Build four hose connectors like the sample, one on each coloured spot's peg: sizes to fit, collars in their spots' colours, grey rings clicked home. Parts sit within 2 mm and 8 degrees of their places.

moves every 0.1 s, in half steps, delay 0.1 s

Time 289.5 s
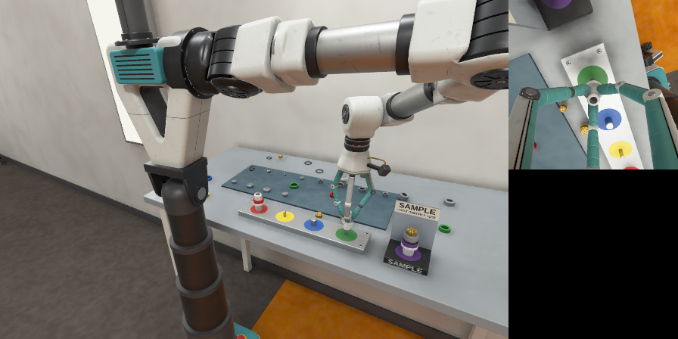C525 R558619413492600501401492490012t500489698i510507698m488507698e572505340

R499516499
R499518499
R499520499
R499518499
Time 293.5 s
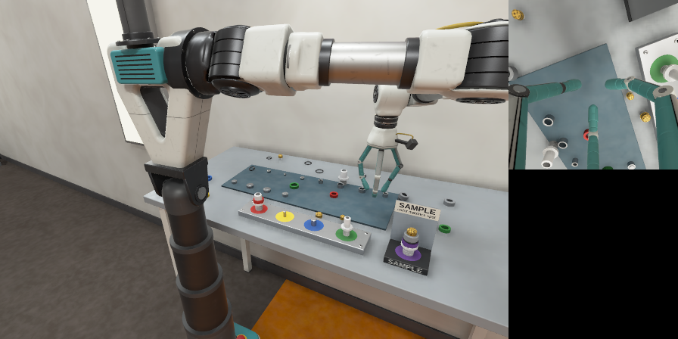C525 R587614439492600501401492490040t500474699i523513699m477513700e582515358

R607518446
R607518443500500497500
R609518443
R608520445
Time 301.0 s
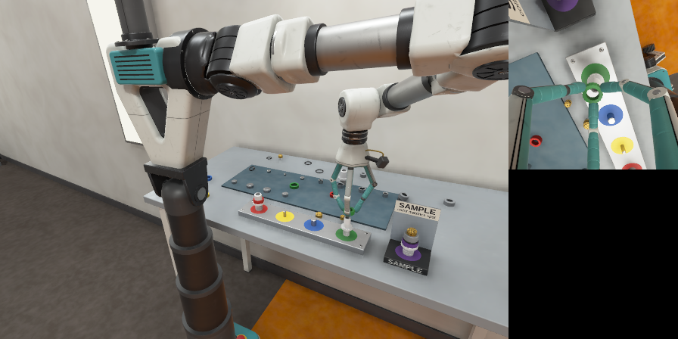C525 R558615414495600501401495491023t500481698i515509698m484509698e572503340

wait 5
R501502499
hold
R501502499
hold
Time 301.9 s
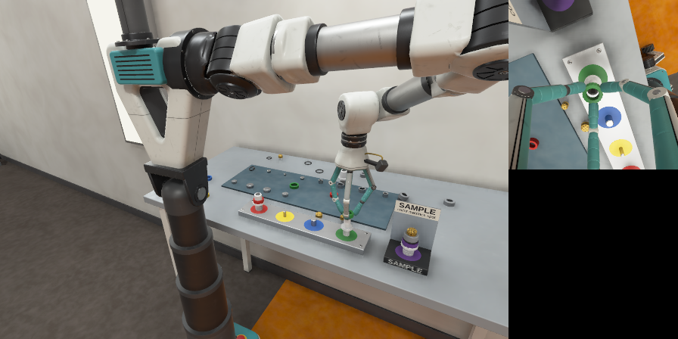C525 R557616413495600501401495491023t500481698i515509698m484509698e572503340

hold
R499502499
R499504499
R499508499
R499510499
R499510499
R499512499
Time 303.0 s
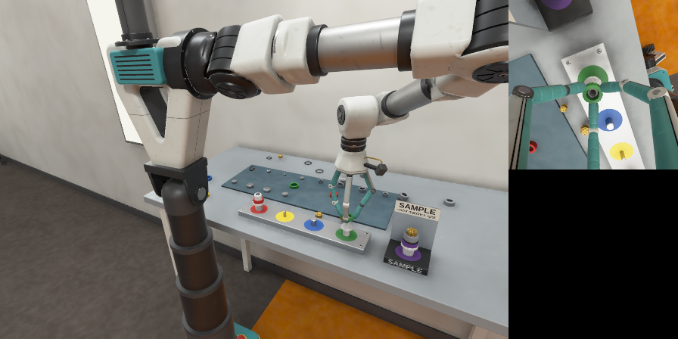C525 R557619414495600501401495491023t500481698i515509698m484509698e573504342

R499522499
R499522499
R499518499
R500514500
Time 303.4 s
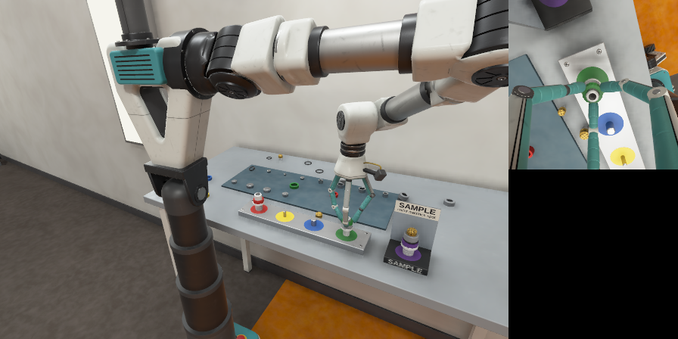C525 R557623413495600501401495491023t500481698i515508698m485509698e574505343

R500510500
R500508500
hold
hold
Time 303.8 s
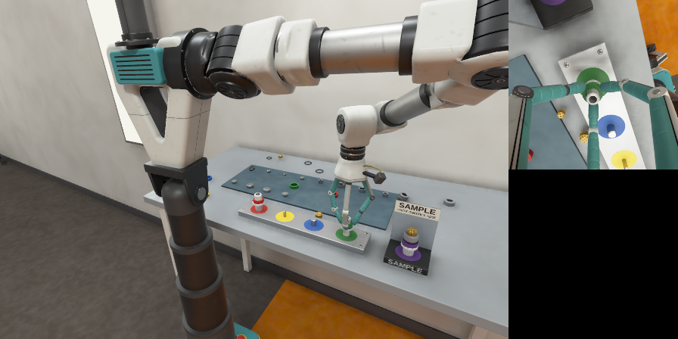C525 R557625414495600501401495491023t500481698i515508698m485509698e575506344

hold
hold
Rt500510497i487492495m512491495
Rt500499500i500500501m500500501
Ri501500500m499501500
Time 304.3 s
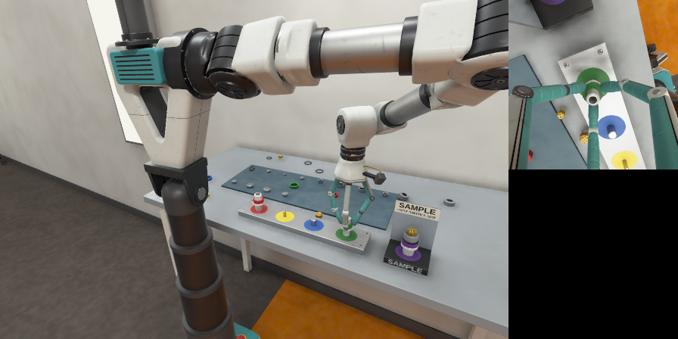C525 R557625414495600501401495491024t500481698i515509698m484509698e575506344

Rt500499500i501501500m499501500
Rt500499500i501501499m499501499
Rt500498500i502501500m498501500
Rt500493500i507504500m494503500
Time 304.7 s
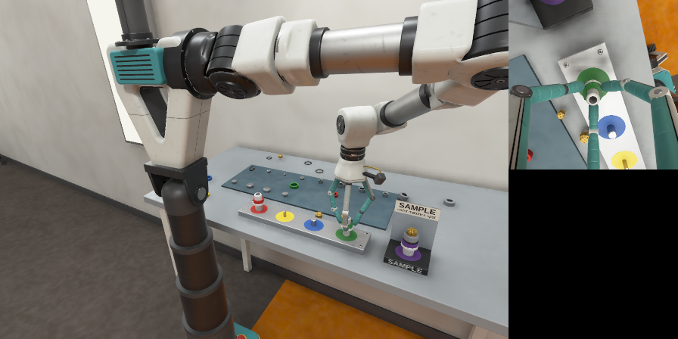C525 R557625414495600501401495491029t500479699i517510699m482511699e575506344

Ri507504501m494503501
Rt500495501m495503501
hold
hold
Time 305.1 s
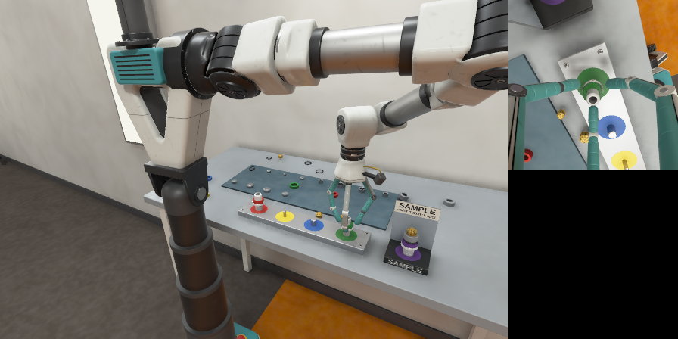C525 R557625414495600501401495491044t500471699i524514699m476514699e575506344

Rm499500500
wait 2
R499494499
R499484499i501501500
R500468500
R500454500
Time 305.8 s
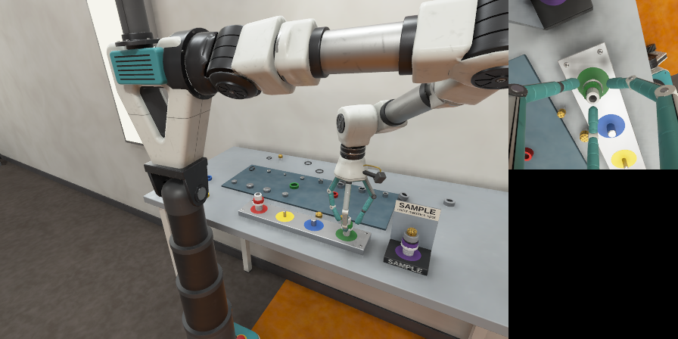C525 R557623414495600501401495491045t500471700i525515699m475514699e575506344

R502438504
R500430511
R501436531
R501452550
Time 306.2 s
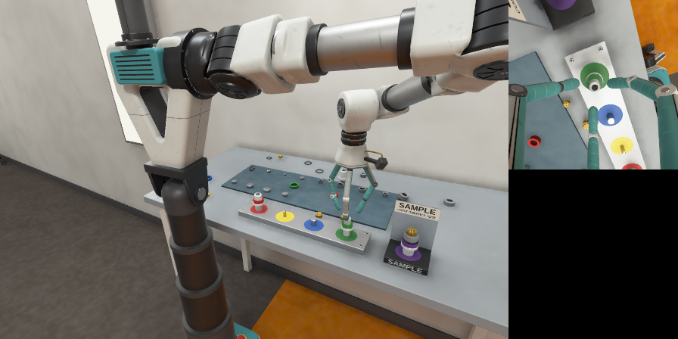C525 R557614415495600501401495491046t500471700i525515699m475514699e573503341

R501470558
R501482555
R500490541
R500494527
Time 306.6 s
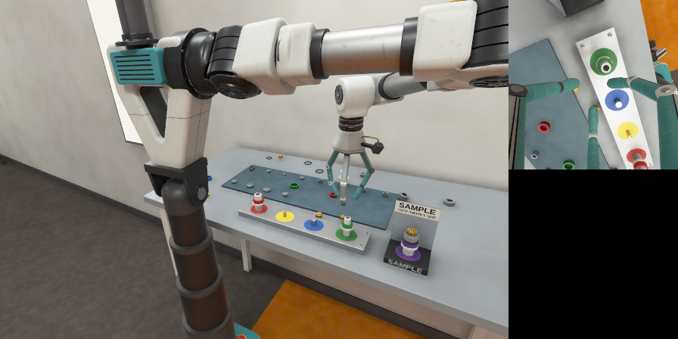C525 R558609423495600501401495491046t500471700i525515699m475514699e576506345

hold
R500500506
hold
hold
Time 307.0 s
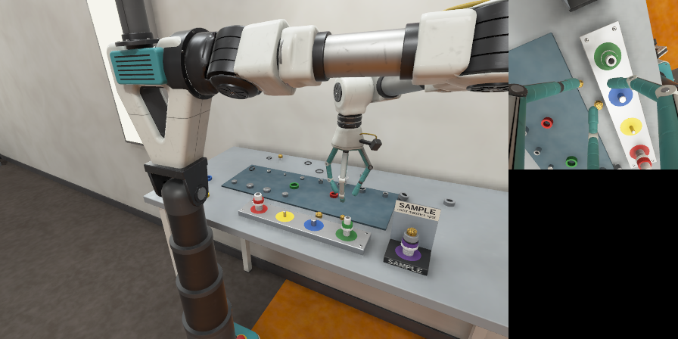C525 R558608426495600501401495491046t500471700i525515699m475514699e578508348

R499500499
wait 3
Rt500496501i503501501m497502501
Rt500480504i517509504m483510504
Rt500458504i536521504m463521504
Rt500445499i542525500m457525500
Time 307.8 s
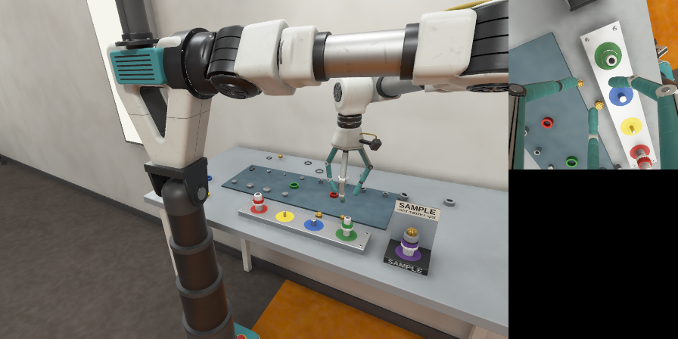C525 R558608427495600501401495491060t500463702i531518701m469518701e578509349

Ri539523495m461523495
Rt500477496i523513496
Rt500492498
hold
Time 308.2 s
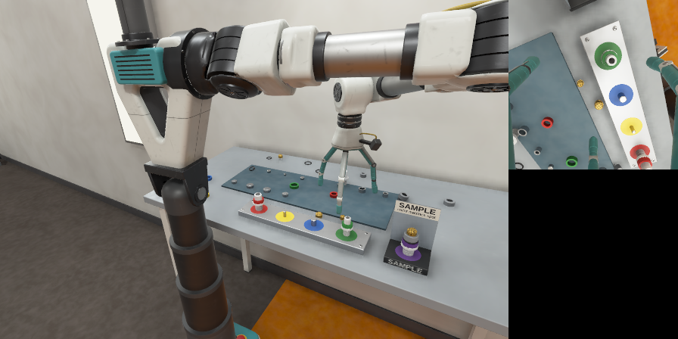C525 R558608427495600501401495491174t500407701i581547700m419547700e578509349

hold
R499502507t500505500i495497500m506497501
R498502517t500511500i490494500m511494501
R500502535t500512500i491495499m510494500
R501502552t500511499i491495499m509495499
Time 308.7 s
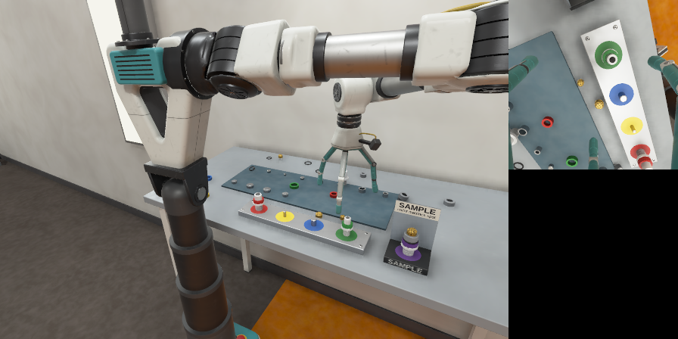C525 R558608428495600501401495491166t500410700i577545700m423545700e578509350

R500504574t500511500i491494500m509495500
R501506591t500512500i489494500m510494500
R503506606t500513500i489494500m510494500e533554606
R502504616t500512500i490494500m509494500
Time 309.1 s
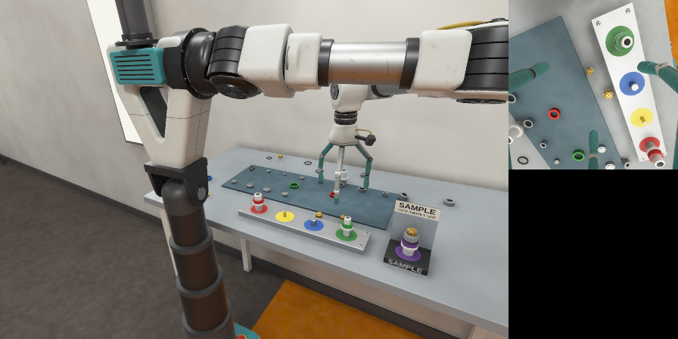C525 R558609438495600501401495491136t500426700i565537700m436537700e583516359

R501504620t500512500i489494500m510494500
R499504619t500512500i489494500m510494500
R499504622t500512500i490494500m510494500
R501502623t500512500i490494500m510494500
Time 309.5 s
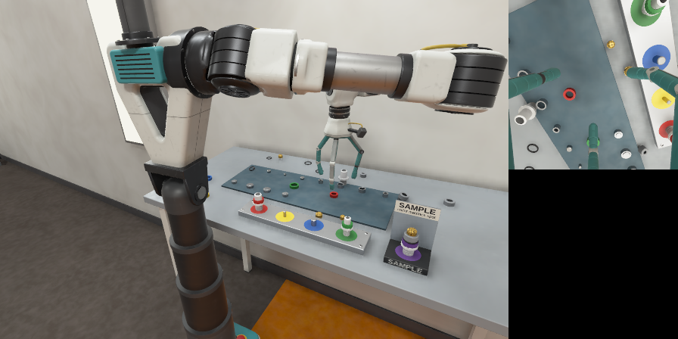C525 R559610457495600501401495491104t500443699i550529699m449530700e587525378

R500502625t500512496i490494500m510494500
R499502622t500512486i490494491m510494493
R499504622t500512476i490494481m510494483e489522618
R501502620t500511474i490494471m510494472
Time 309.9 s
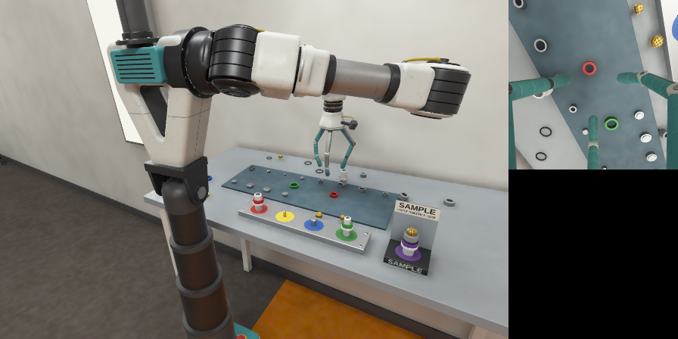C525 R559610477495600500401495491071t500460693i537521697m463521698e587531397

R502502622t500504487i494497482m508496476
R502504622t500503493i497499488m503499487
R502514619t500501499i499500500m500500502
R503524617t500505496i495497498m504497502
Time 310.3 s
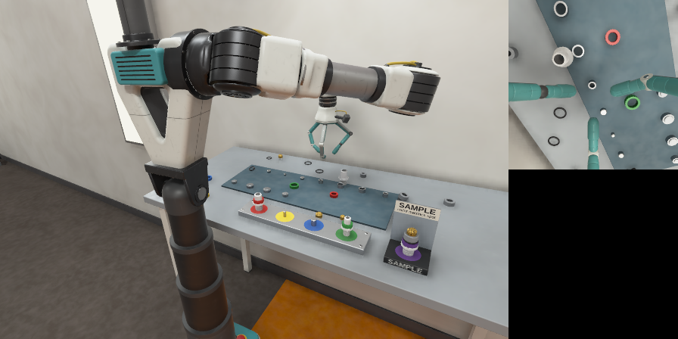C525 R559610497494600500401494491047t500470670i526515670m475515668e584534416

R505536616t500501499i498498498m502498497
R506542614t500499500i501500498m500500496
R506548603
R506552587
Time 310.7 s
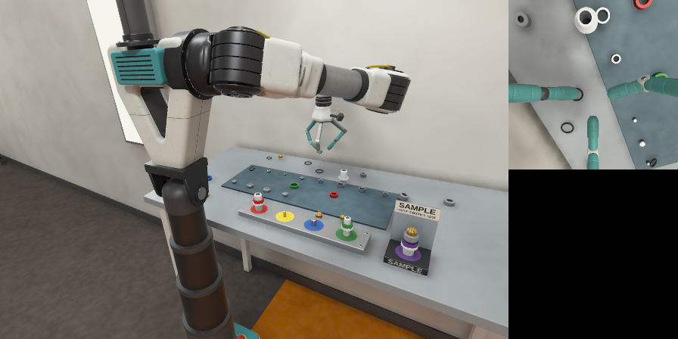C525 R560615516494600500401494491042t500472667i523513668m476513668e577537434

R507556561
R506556535
R503548514
R502536504
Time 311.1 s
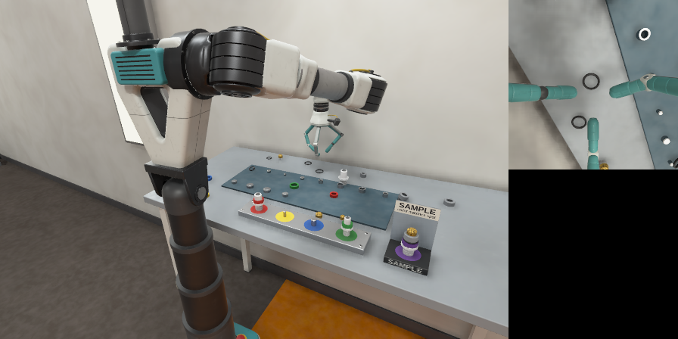C525 R561624528494600500401495491045t500471668i525515668m475514668e570540445

hold
hold
hold
R500502497
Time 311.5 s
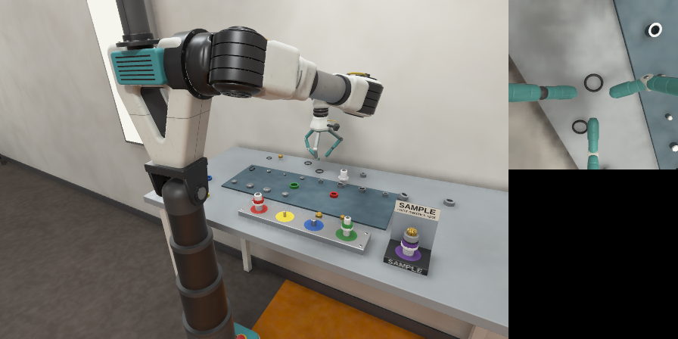C525 R561628529495600501401495491045t500471668i525515668m475514668e569542446

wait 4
R501498496
hold
hold
hold
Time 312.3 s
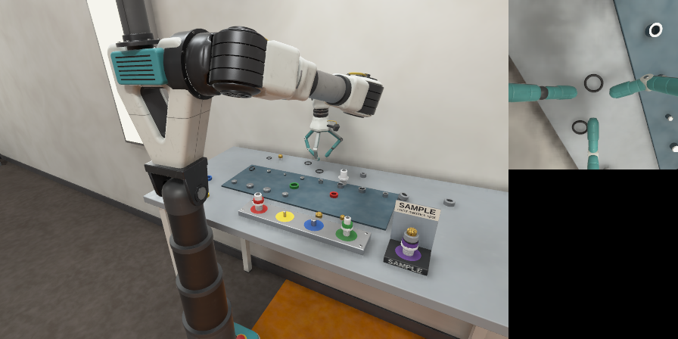C525 R561629529495600501401495491045t500471668i525515668m475514668e569542445

R500504497
R500510497
R500522497
R499532499
R499542499
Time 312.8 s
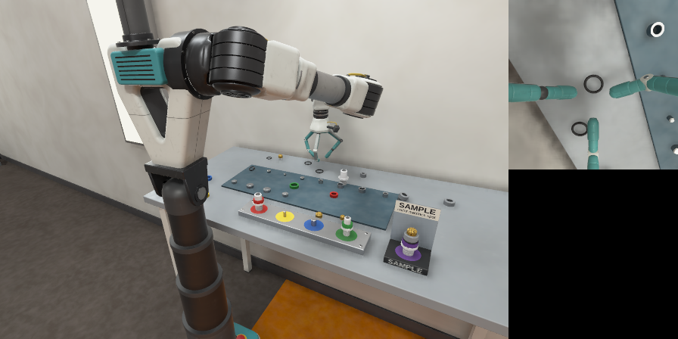C525 R561630529495600501401495491045t500471668i525515668m475514668e569542446

R499548499
R500554497
R501554496
R501550496
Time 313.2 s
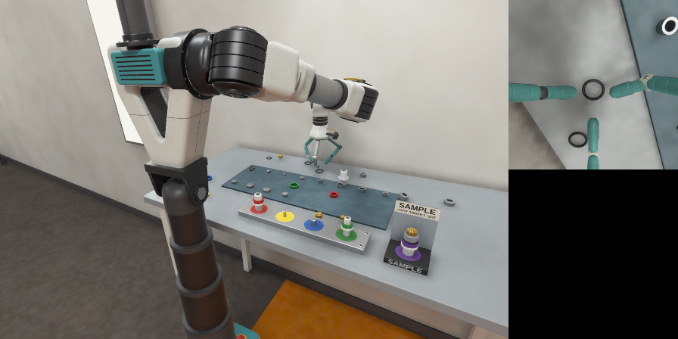C525 R561638529495600501401495491045t500471668i525515668m475514668e567545447

R500542494
R500532494
R501520496
hold
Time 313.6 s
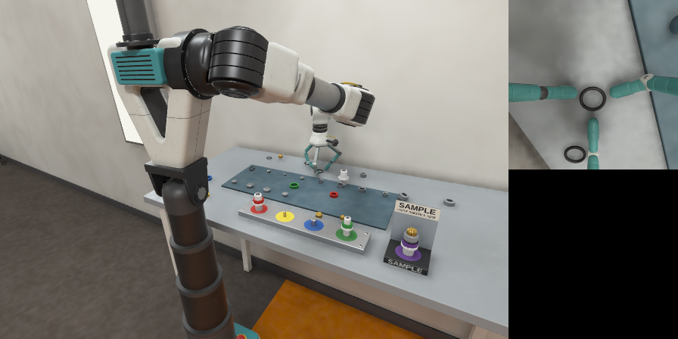C525 R561645529495600501401495491045t500471668i525515668m475514668e565549447

hold
R500504497
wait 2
R500506497
R500508497
R500510497
R500512497t500499501
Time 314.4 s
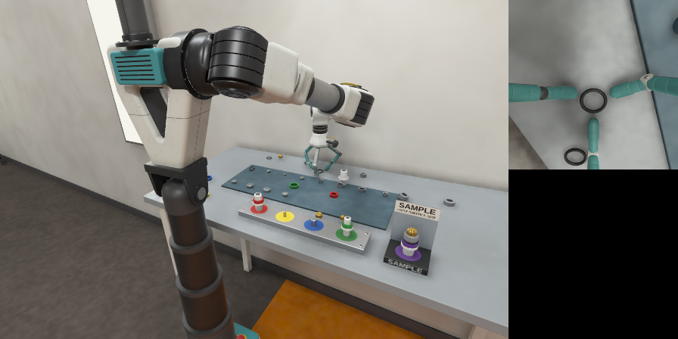C525 R561645529495600501401495491045t500472667i525515668m475514668e564549447

hold
hold
R500508497t500498502i499500500
R499504499t500501501i498499500m502499500
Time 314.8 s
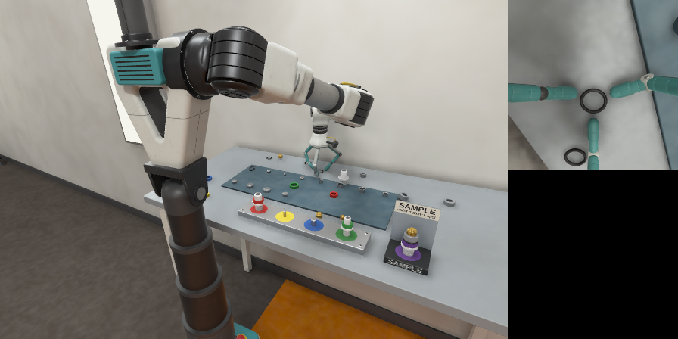C525 R561645529496600501401496491045t500472667i525515667m475515667e564549447

Rt500504501i496498500m504498500
Ri496497500
Rt500504501i496497500m504497500
Rt500504501i496498500m504497500
Rt500504500i496498500m504498500
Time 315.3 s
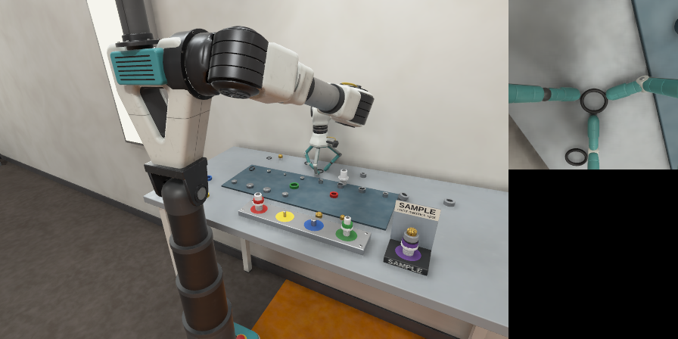C525 R561645530496600501401496491036t500476667i521512667m479512667e564549447

Rt500500501i496498500m504498500
Rt500501500i498499499m502499499
Rt500503498i496497497m504498497
hold
R498504496
Ri496499499m503498499
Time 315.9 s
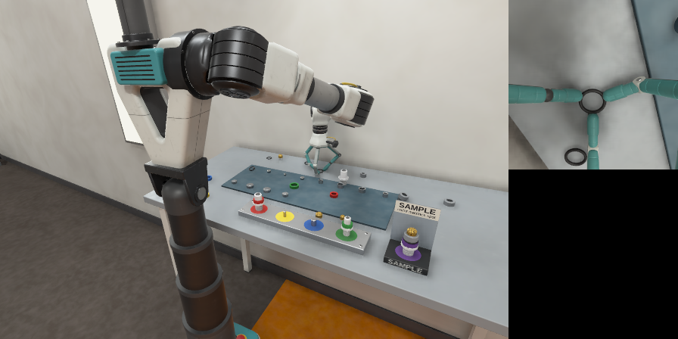C525 R561646530495600501401495491029t500478666i518510666m482510666e564549448

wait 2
R500498497
R500494497
R500486497
R500480497t500502500i497498499m504499499
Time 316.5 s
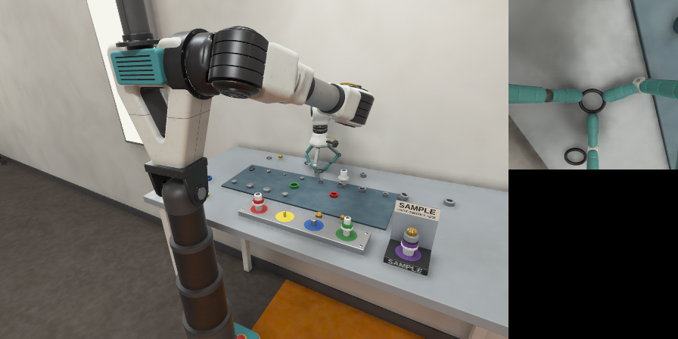C525 R561645529495600501401495491028t500479665i518510666m482509666e564549447

R500476497
R500474497t500502500
R501474496t500502499
R501476496m502498499
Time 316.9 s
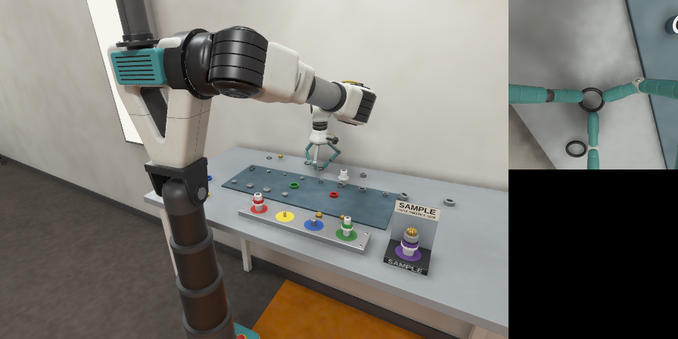C525 R561641529495600501401495491027t500480666i517509666m483510666e565548447

R501484496t500503499i496498499m503497499
Rt500502500i497499499m503498499
R500496497t500499502i500500502m500501502
Rt500502502i498499502m503499502
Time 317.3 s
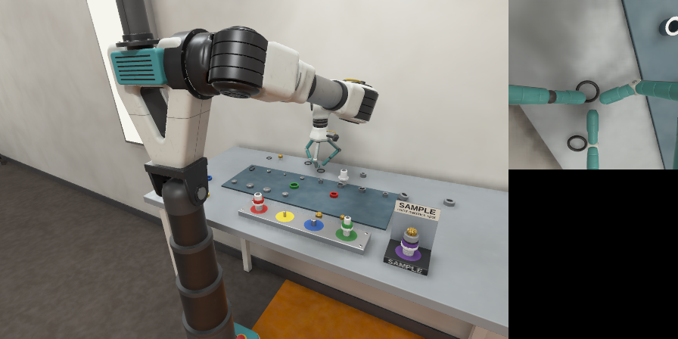C525 R561639529495600501401495491019t500483665i513508665m487507665e566546446

Rt500503502i497498502
Rt500504501m504498501
Rt500505500i496498500m504498500
Rt500505500i496498500m504498500
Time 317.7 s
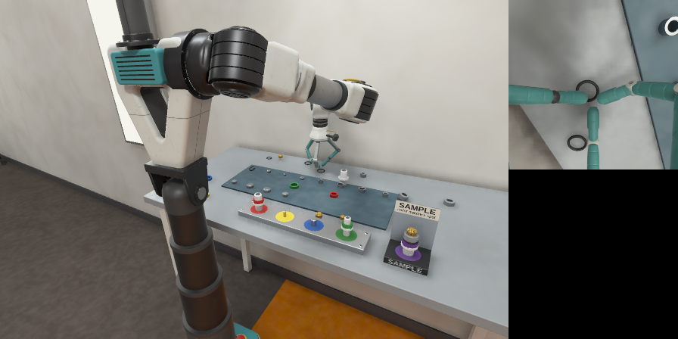C525 R561639529495600501401495491013t500486668i511506667m490506668e566546446

Rt500505500i496498500m504497500
Rt500505500i496498500m504497500
Rt500505500i496497500m504497500
Rt500498500i503501500m497502500
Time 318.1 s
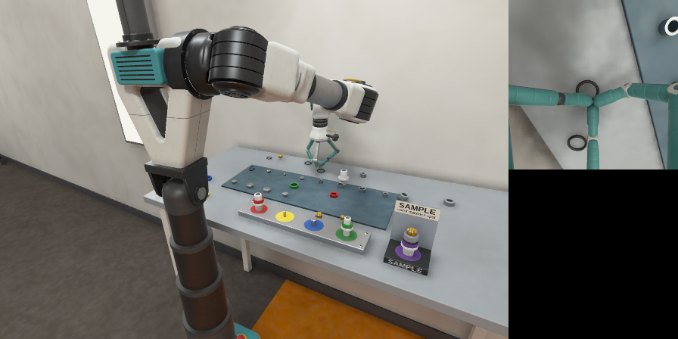C525 R561639529495600501401495491001t500493668i506503668m495503668e566546446

R504500498t500491500i508505500m492505500
R508500500t500487499i513508499m487508499
R511504502t500484500i514509500m485509500
R511508502i510506500
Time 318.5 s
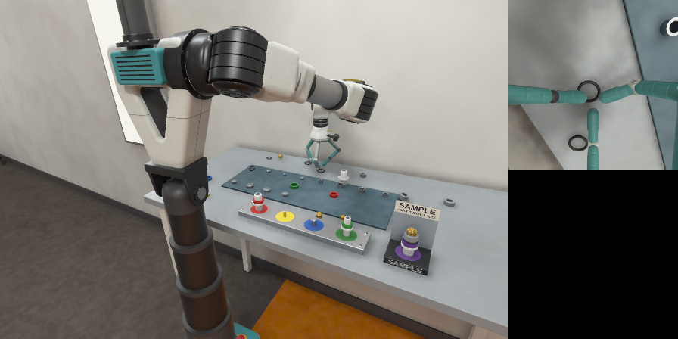C525 R561639530495600501401495491024t500482667i516509667m484509667e566546446

R510514501t500494500
R506518500
R503524497
R503526497
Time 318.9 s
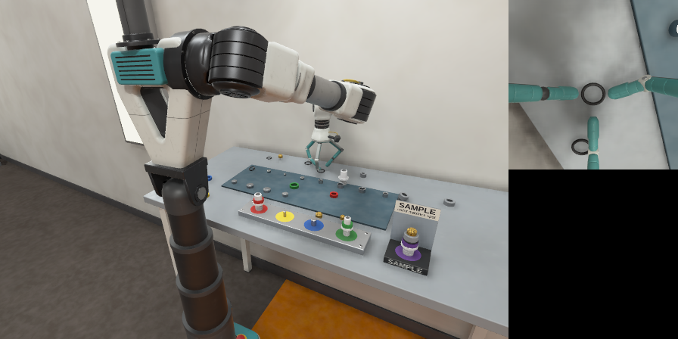C525 R563641530495600501401495491042t500473667i523514668m476514668e565547447

R500526497
R500520497
R500512497
R501506496
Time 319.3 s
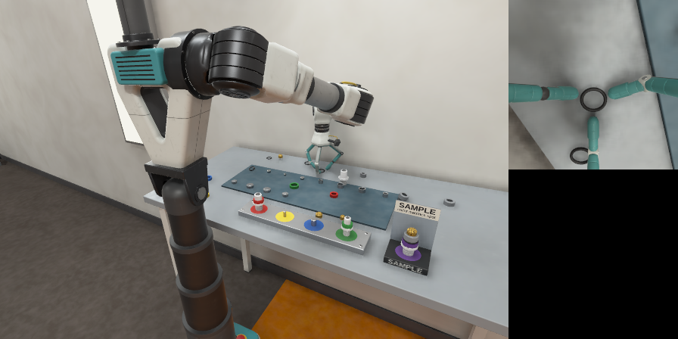C525 R563645530495600501401495491042t500473667i523514668m476514668e564548448

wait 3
R500504497
R499508499
R499510499t500499501
R499512499
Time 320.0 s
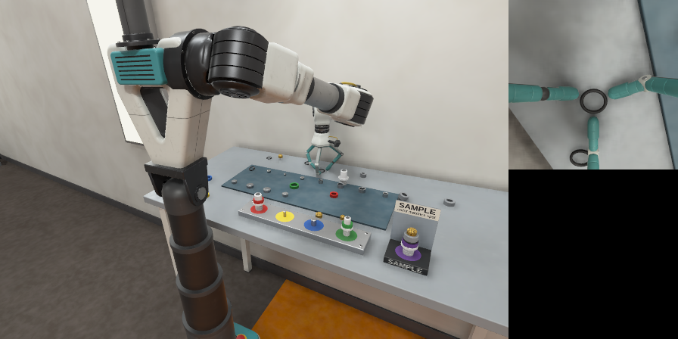C525 R563645530495600501401495491041t500473667i523514668m477514668e564549448

hold
hold
R500512497m499500500
Ri501500500
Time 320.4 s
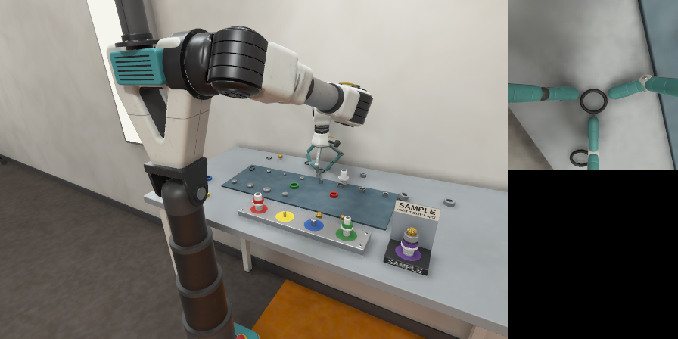C525 R563645530496600501401496491041t500473667i523514667m477514667e564549448

Rt500498502
Ri501500501m499500501
Rt500501502i498499501m502499501
Rt500503502i496498501m504498501
Rt500504501
Rt500502500i497498499m503498499
Rt500509496i490494495m510494495
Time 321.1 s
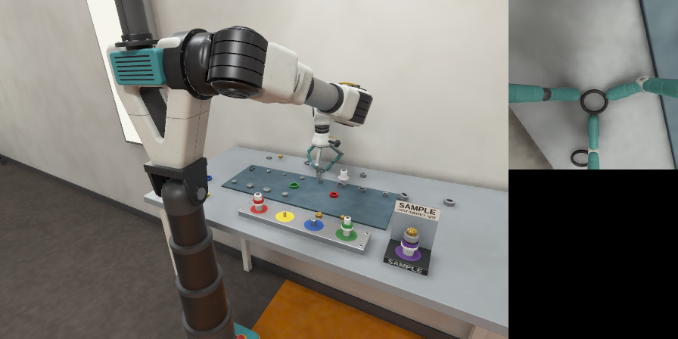C525 R563645530496600501401496491035t500476667i520512667m480512667e564549448

Rt500514493i484490491m516490491
R498510496t500509496i489493494m511494494
Rt500503501i493497498m506497498
Rt500502501i494497498m505497498
